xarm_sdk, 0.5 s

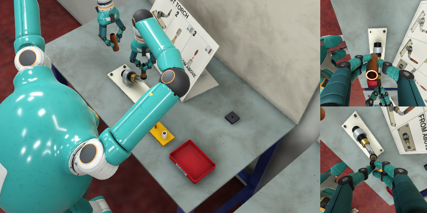R 443 74 1020, 0 0 -100, 86 -51 0, 0, tips 0 -10 146, 12 9 148, -12 4 144. L 414 243 1027, 0 -26 -97, 100 0 0, 13, tips 0 16 145, 12 -13 146, -12 -16 146. Base. Camera -132 -826 2233, 35 47 -81, 82 -57 2
right.set_servo_cartesian([443.2, 73.7, 1020.3, -179.9, 0.0, 59.6])
right.set_gripper_position(0)
right.move_thumb(0.0, -10.1, 145.6)
right.move_index(11.5, 9.3, 147.6)
right.move_middle(-11.5, 4.2, 144.4)
left.set_servo_cartesian([413.8, 242.8, 1027.4, 180.0, 14.9, 90.0])
left.set_gripper_position(91)
left.move_thumb(0.0, 16.3, 144.6)
left.move_index(11.5, -12.6, 145.9)
left.move_middle(-11.5, -16.0, 146.2)
base.move(0.0, 0.0, 0.0)

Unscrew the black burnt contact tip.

right.set_servo_cartesian([447.0, 72.3, 1022.8, -180.0, 0.0, 105.1])
right.move_thumb(0.0, 0.9, 140.2)
right.move_index(11.5, -2.3, 142.4)
right.move_middle(-11.5, -0.1, 142.7)
left.set_servo_cartesian([413.7, 242.6, 1027.2, 180.0, 14.9, 90.0])
left.set_gripper_position(0)
left.move_thumb(0.0, -14.4, 126.8)
left.move_index(11.5, 9.5, 135.6)
left.move_middle(-11.5, 11.4, 132.9)
